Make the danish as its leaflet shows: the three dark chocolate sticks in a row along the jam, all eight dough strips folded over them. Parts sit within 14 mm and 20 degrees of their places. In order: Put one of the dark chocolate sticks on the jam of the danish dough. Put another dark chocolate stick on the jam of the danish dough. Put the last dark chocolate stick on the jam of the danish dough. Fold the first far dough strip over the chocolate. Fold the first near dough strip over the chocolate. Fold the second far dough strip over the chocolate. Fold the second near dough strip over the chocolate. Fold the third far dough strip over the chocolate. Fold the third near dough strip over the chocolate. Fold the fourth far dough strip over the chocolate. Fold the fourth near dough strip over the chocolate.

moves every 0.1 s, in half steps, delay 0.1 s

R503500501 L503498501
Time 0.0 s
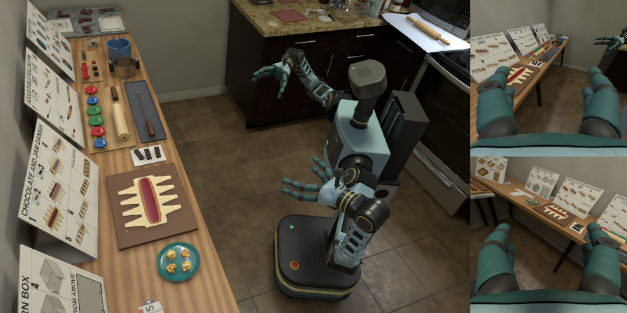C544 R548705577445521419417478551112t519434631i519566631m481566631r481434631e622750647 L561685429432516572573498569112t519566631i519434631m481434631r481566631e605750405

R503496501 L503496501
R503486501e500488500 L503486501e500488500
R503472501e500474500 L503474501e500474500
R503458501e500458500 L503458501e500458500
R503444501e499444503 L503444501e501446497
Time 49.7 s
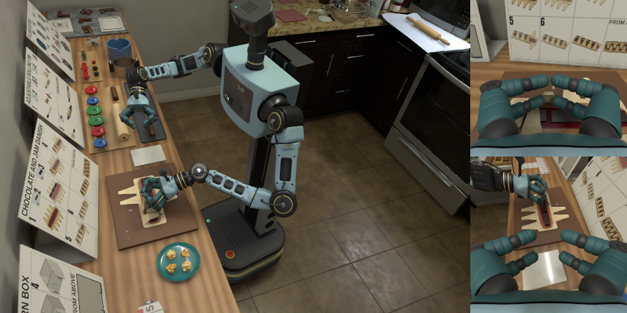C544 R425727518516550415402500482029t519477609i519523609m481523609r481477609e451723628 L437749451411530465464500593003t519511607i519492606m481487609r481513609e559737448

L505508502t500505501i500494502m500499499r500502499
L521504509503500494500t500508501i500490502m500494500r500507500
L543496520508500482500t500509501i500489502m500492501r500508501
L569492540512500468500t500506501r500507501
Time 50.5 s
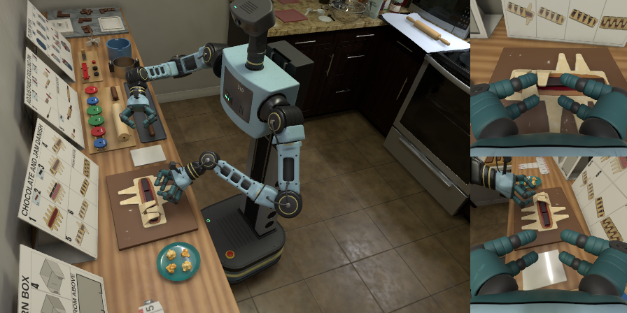C544 R425727518516550415402500482029t519477609i519523609m481523609r481477609e451723629 L451750461421553469463500593027t519521609i519479609m481479609r481521609e563735445

L535564531
L519552515
L510534506
hold
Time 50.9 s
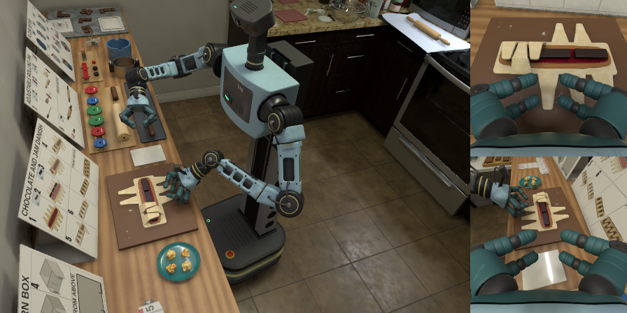C544 R424727518516550415402500482029t519477609i519523609m481523609r481477609e451723628 L457759466427562471463500593027t519521609i519478609m481479609r481521609e565736447

hold
hold
hold
L503500501t500494500i500506500m500506500r500494500
L504500500500502500500t500496500i500504500m500503500r500497500
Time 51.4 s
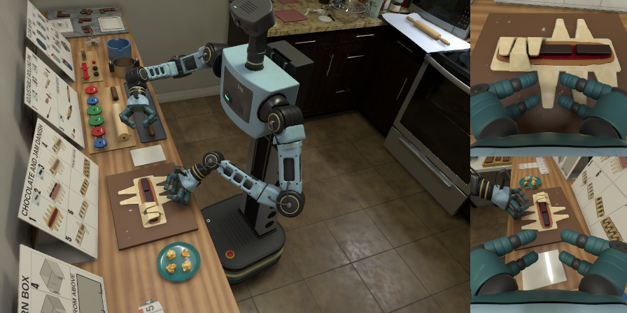C544 R425727518516550415402500482029t519477609i519523609m481523609r481477609e451723628 L457761466428563471463500593027t519521609i519478609m481479609r481521609e565736448

L504502500t500496498i500506497m500506497r500494497
Lt500495500i500505500m500505500r500495500
Lm500505500
Lt500496501i500504501m500499501r500497501
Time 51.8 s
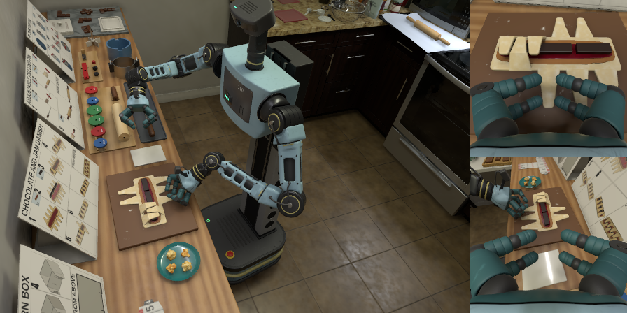C544 R425727518516550415402500482029t519477609i519523609m481523609r481477609e451723628 L458762466427563472464500593014t519515608i519485608m481484608r481516608e566736447

L500498500t500496501i500504501r500502501
L500498500t500498499i500503499m500504498r500497498
L500494500t500496496i500506495m500510494r500492494
L502488499502500499500t500494494i500509492m500514491r500487491
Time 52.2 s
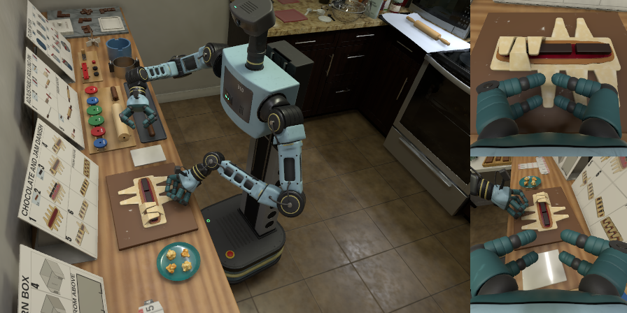C544 R425727518516550415402500482029t519477609i519523609m481523609r481477609e451723628 L458761466428563472464500593006t519511609i519489608m481485609r481515608e566736447

L499482498502500495500t500497496i500506494m500510493r500491494e484494491
L496478497505500488500t500499499i500503498m500509494
L491476496510500476500m500510494r500491494
L487474493513500466500t500499500i500502500m500510493r500490494
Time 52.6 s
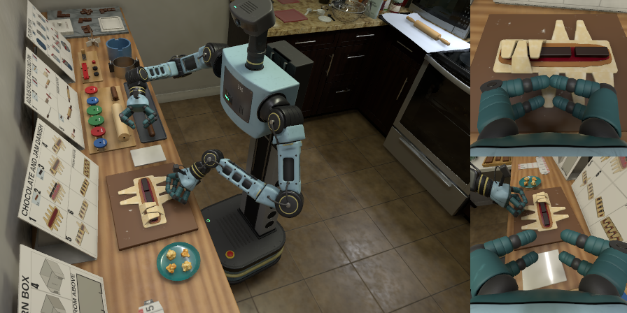C544 R425727518516550415402500482029t519477609i519523609m481523609r481477609e451723628 L457759465429565473464500593000t519508605i519494603m481487608r481514608e564735446

L482476492518500454500i500502499
L476478490522500447500
L475482491523500442500i500501499m500509494r500491494
L472484490523500442500
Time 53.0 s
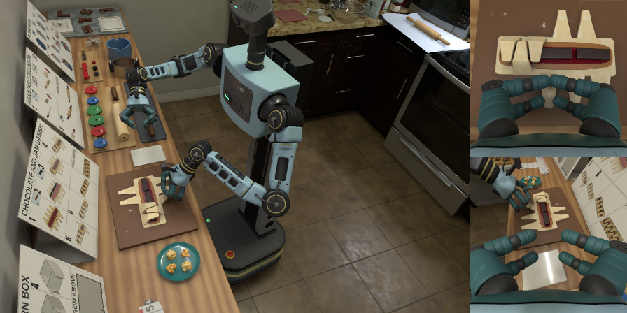C544 R425727518515550415402500482029t519477609i519523609m481523609r481477609e451723628 L455756464448583480464500593000t519508605i519494604m481487608r481514608e552735446

L472488490521500443500t500499500i500500499m500508494
L473492492522500445500t500501500i500500499m500508495r500492495e390460503
L473496492522500447500t500501500i500500499m500507495e401448497
L473498492521500450500i500501500e409438492
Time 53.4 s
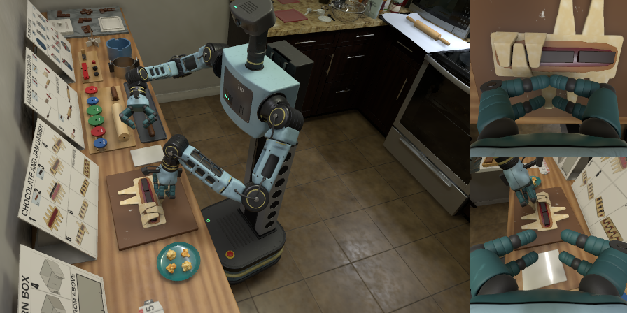C544 R425727518515550415402500482029t519477609i519523609m481523609r481477609e451723628 L451754463477597491464500593000t519508605i519494604m481488607r481513607e533732447

L472500490518500454500t500499500e417436497
L472502490516500457500t500498499i500502499m500509494r500492495e423436501
L474504489514500463500e430438506
L475506491512500468500e439442508
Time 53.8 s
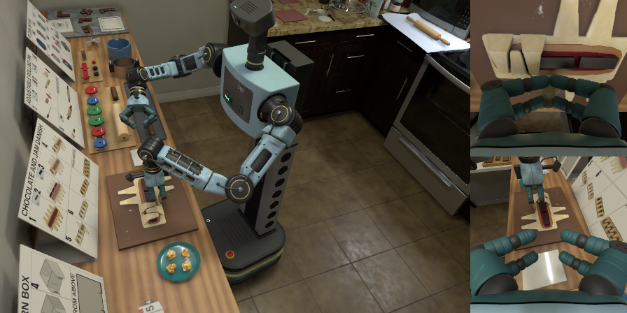C544 R425727518515550415402500482029t519477609i519523609m481523609r481477609e451723628 L447754462503600501464500593000t519508605i519494604m481487607r481512607e519722447

L476506490509500479500i500501499m500509495e453452510
L479506491507500487500t500499500i500501500m500508495e465464507
L482508492t500500501r500493496e476474506
L485508492t500500501i500501500e483480502
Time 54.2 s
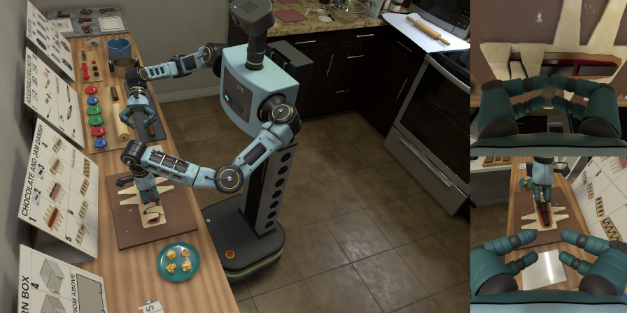C544 R424727518515550415402500482029t519477609i519523609m481523609r481477609e451723629 L444755460516599506465500594000t519507605i519494604m481487607r481512607e510714448

Lt500500499i500500499m500508496
Lt500500499i500500499m500507496r500494496
Lt500497500i500502500m500504500r500496500
L502498499t500502504i500496505m500496505r500503505
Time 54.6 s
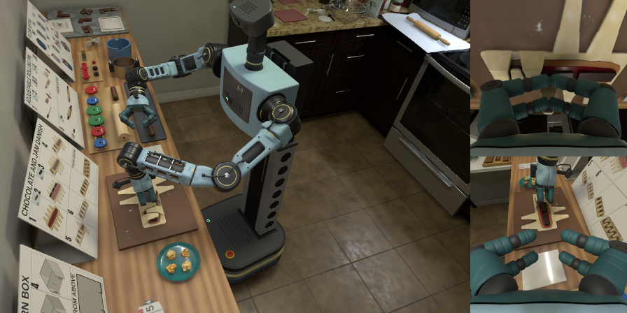C544 R424727518516550415402500482029t519477609i519523609m481523609r481477609e451723629 L442756460517598507465500593000t519508605i519494604m481493604r481507604e509712448

hold
hold
hold
hold
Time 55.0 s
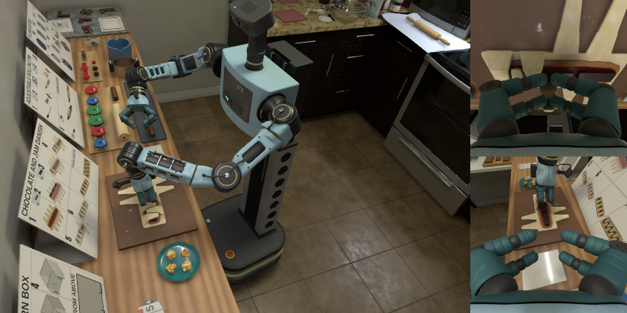C544 R424727518516550415402500482029t519477609i519523609m481523609r481477609e451723629 L442756459516598507464500593003t519510609i519491609m481490608r481509609e509711448

L495484498493500513500t500495500i500505501m500504501r500495501
L488466495489500526500i500505500r500495500
L488446495483500541500t500495500i500505500m500505500r500495500
L494436497481500549500t500499499i500502499m500502499r500498499
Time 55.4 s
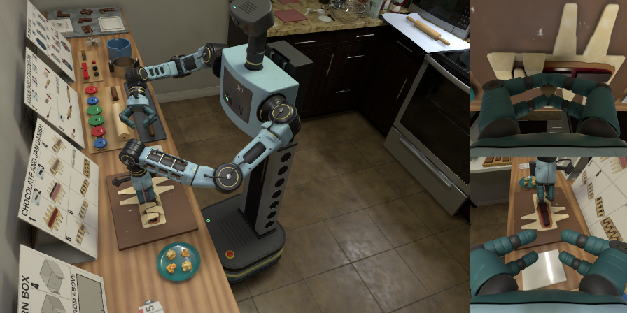C544 R424727518516550415402500482029t519477609i519523609m481523609r481477609e451723629 L440753459508600503464500593000t519506610i519493610m481492610r481506610e510712447

L502438499482500546500t500496497i500506496m500506496r500494496
L507446501487500539500t500493494i500511491m500510492r500490492
L505464502493500524500t500491493i500513489m500513489r500487489
L505482502m500512490r500488490
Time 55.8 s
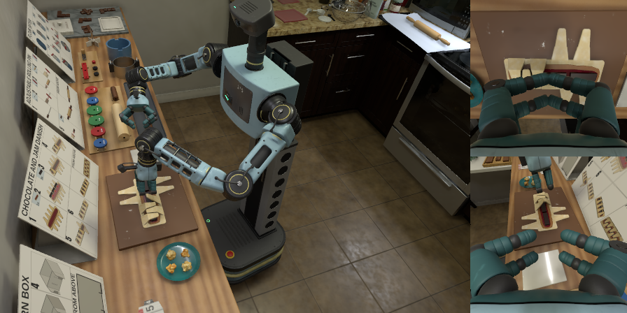C544 R425727518516550415402500482029t519477609i519523609m481523609r481477609e451723629 L439744458484598494464500593000t519505609i519494609m481494609r481505609e517713441

hold
Lm500511491
hold
hold
L483506498493500517500t500495495i500510492m500509492r500491492
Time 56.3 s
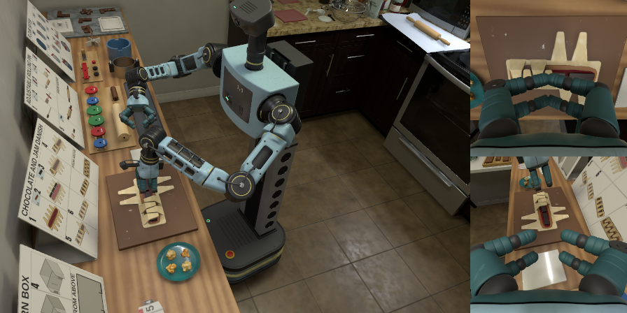C544 R424727518516550415402500482029t519477609i519523609m481523609r481477609e451723629 L439743459481598493464500593000t519505608i519495609m481494608r481505609e519713440

L460516494485500535500t500503499i500500497m500499497r500501497
L439526492478500553500t500511500i500488500m500488500r500513500
L427532492473500564500t500515501i500485501m500485501r500515501e533530498
L423534492473500572500i500486501r500514501
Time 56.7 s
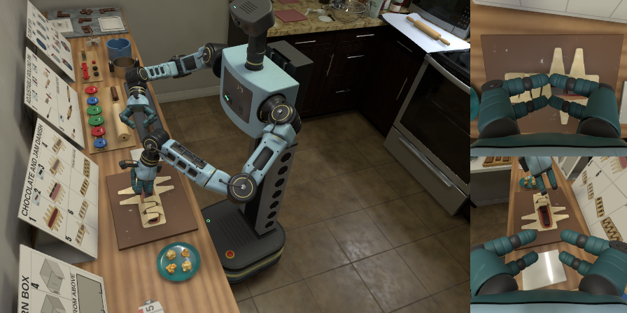C544 R424727518516550415402500482029t519477609i519523609m481523609r481477609e451723629 L432745457464592486464500593004t519511608i519490608m481489608r481510608e521715440

L424538494472500574500t500508501m500492501r500509501
L432548496474502566500i500496500
L443560499479502554500
L462566502486502537500
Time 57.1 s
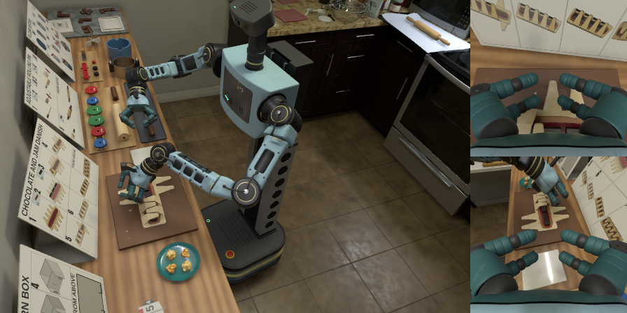C544 R425727518516550415402500482029t519477609i519523609m481523609r481477609e451723629 L419751456434570474463500593026t519521609i519479609m481479609r481521609e526721441

L480564502492502523500
L494546501
hold
hold
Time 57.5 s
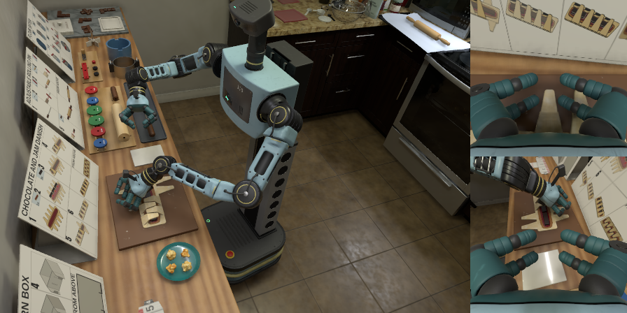C544 R424727518516550415402500482029t519477609i519523609m481523609r481477609e451723629 L415760456426561471464500593026t519521609i519479609m481479609r481521609e528727445

hold
hold
hold
L500500500t500489500i500511500m500511500r500489500
L498500501t500498498i500503498m500504498r500497498
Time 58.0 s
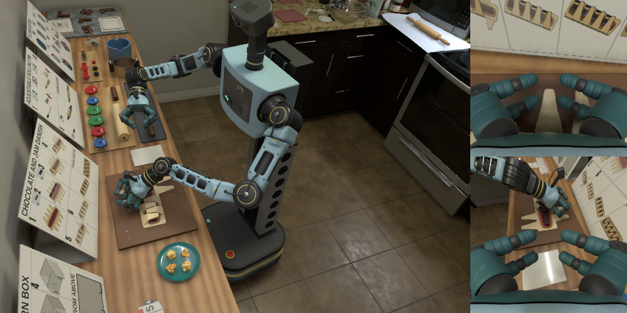C544 R424727518516550415402500482029t519477609i519523609m481523609r481477609e451723629 L415761456425560471464500593026t519521609i519479609m481479609r481521609e528728445

L498502501t500496500i500504500m500504500r500496500e495494498
Lt500495500i500505500r500501500
Lt500496501i500504501m500500501
L502500499t500495500i500505500m500500501r500501500
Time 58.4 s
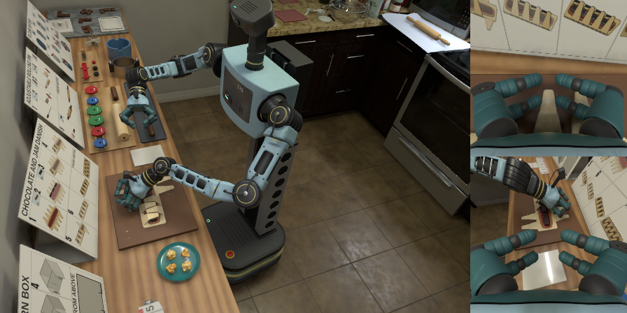C544 R425727518516550415402500482029t519477609i519523609m481523609r481477609e451723629 L415761456425560471464500593015t519516609i519484609m481483609r481518609e528727445

Lt500499499i500502499m500503499r500497499
L500498500t500497496i500506495m500508495r500492495
L501494502t500495495i500509492m500512492r500487492
L503488501t500494495i500509492m500513491r500487491
L505480502t500495498i500507496m500512493r500488493
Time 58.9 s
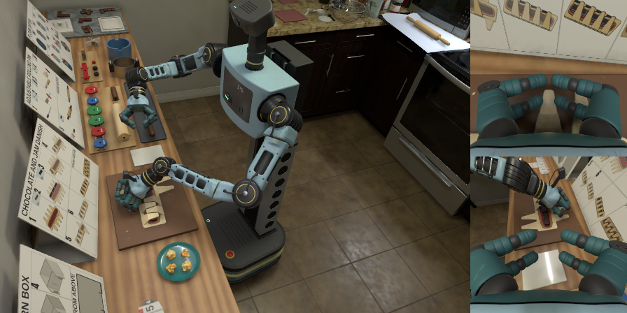C544 R424727518516550415402500482029t519477609i519523609m481523609r481477609e451723629 L414761456425560471464500593002t519510606i519492605m481485608r481515607e527727445

L508474502499500503500m500511493r500489494
L512466505498500505500
L517462507498500508500i500503499m500511493r500490494
L523460508495500512500t500498499i500502499m500510493r500491494
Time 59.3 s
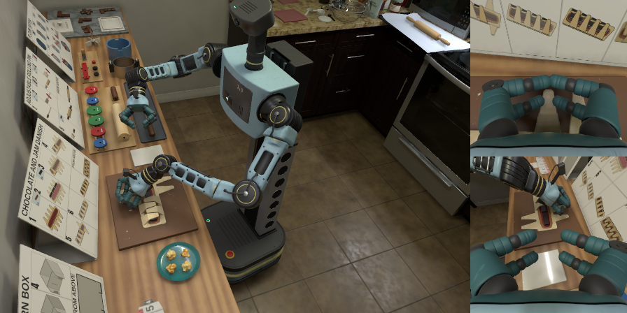C544 R424727518516550415402500482029t519477609i519523609m481523609r481477609e451723629 L415758456425559471464500593000t519507605i519495604m481487608r481513608e528726444

L528462510495500516500t500499500i500501500m500509494r500492495
L536466512491500521500i500501500m500508495r500493495
L541472517491500525500t500499500i500500501m500507495r500494496
L546478518490500528500t500500499i500499500m500506496e557532508
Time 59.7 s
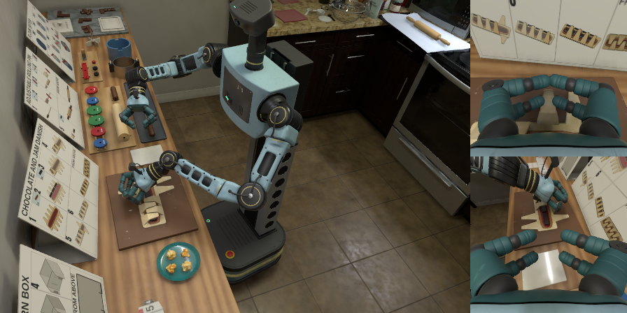C544 R424727518516550415402500482029t519477609i519523609m481523609r481477609e451723629 L419751458420552469464500593000t519507606i519495605m481487608r481513608e532727443

L550484521490500528500t500501500i500499500r500495497e563542520
L552492520491500525500i500499500m500505497e566548530
L550500521491500521500e565546535
L544508517492500515500t500499500i500501500m500507496r500494496e557540533
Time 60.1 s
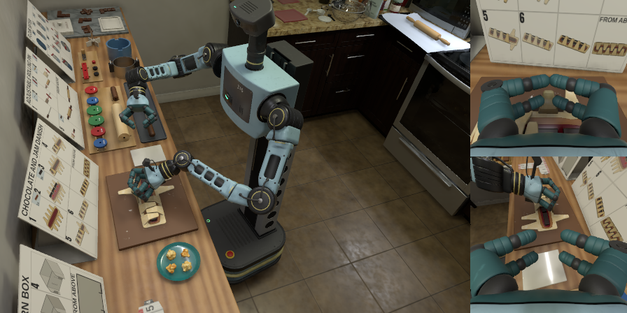C544 R425727518516550415402500482029t519477609i519523609m481523609r481477609e451723629 L426748460414538467464500593000t519508606i519494605m481486608r481513608e542733444

L535512515495500512500t500498499i500502499m500508495r500493495e545530528
L524512510e529520521
hold
Lt500501501i500499501m500505497r500496498
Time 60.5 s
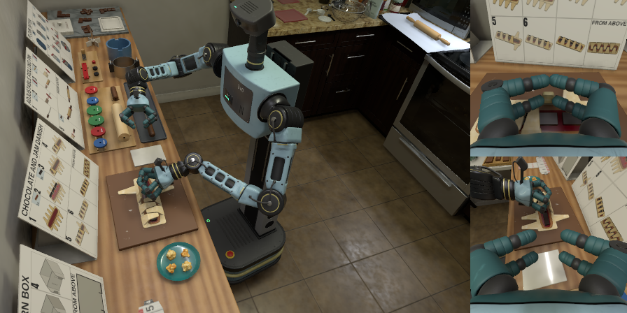C544 R425727518516550415402500482029t519477609i519523609m481523609r481477609e451723628 L431748462411531466465500594000t519508606i519494605m481486609r481513608e550738449

Lt500502501i500497502m500503498r500498499
hold
Li500498501
L501504502t500501501i500498501m500502499r500499500
L505506502t500506501i500494501m500498499r500503500e507508510
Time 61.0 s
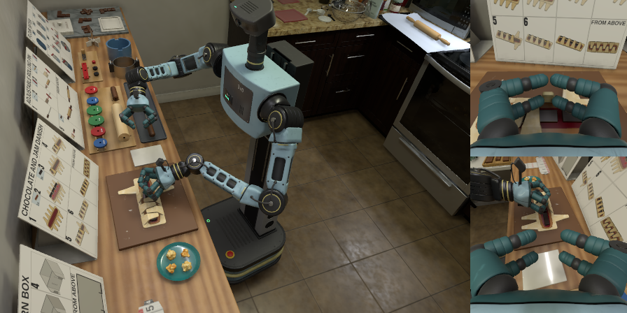C544 R425727518516550415402500482029t519477609i519523609m481523609r481477609e451723628 L432749463411530466464500593002t519509607i519492607m481486608r481513608e551738449

L521504509503500494500t500510502i500489502m500494501r500507501e515512515
L544496519507500483500t500511501i500488502m500492501r500509501e521508509
L571492539512500468500e519502501
L590500561516500455500e508502502
